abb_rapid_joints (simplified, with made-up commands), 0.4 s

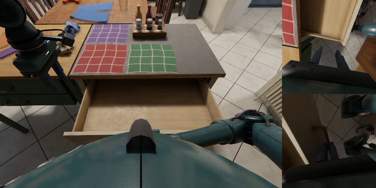R joints 45 22 -95 130 -152 105 12, 246 -37 663, 28 -1 -96, -96 -2 -28, 10. L joints 79 62 -66 120 92 -105 -33, 385 260 881, 0 0 -100, -100 0 0, 44. Torso joints 259. Base. Head 0 52. Camera 105 0 1180, 62 0 -79, 0 -100 0
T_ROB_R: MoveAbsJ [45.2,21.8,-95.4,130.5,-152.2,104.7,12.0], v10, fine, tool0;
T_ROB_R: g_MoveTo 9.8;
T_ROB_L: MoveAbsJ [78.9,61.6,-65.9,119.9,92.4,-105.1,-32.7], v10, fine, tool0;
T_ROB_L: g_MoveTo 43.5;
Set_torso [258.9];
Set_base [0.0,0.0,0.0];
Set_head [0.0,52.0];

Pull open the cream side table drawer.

T_ROB_R: MoveAbsJ [44.0,21.7,-95.7,131.5,-152.3,104.8,13.5], v40, fine, tool0;
T_ROB_R: g_MoveTo 5.9;
Set_base [0.0,-0.2,0.0];
Set_head [0.1,52.0];
